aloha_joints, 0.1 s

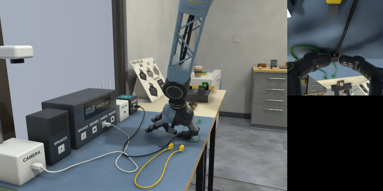R joints -21 57 -43 121 8 11 7, 566 -287 13, -5 -54 -84, 94 -31 14, 14, tips 0 -20 158, 30 124 157, 0 18 160, -30 122 159. Torso joints 505. Camera 603 678 382, 11 -97 -21, -99 -11 -1
[-0.361, 0.991, -0.742, 2.106, 0.136, 0.189, 0.119, 0.09, 0.000, -0.020, 0.158, 0.030, 0.124, 0.157, 0.000, 0.018, 0.160, -0.030, 0.122, 0.159, 0.505]

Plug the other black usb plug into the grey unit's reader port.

[-0.361, 0.991, -0.743, 2.106, 0.136, 0.189, 0.119, 0.00, 0.000, -0.015, 0.158, 0.030, 0.125, 0.157, 0.000, 0.013, 0.160, -0.030, 0.124, 0.157, 0.505]
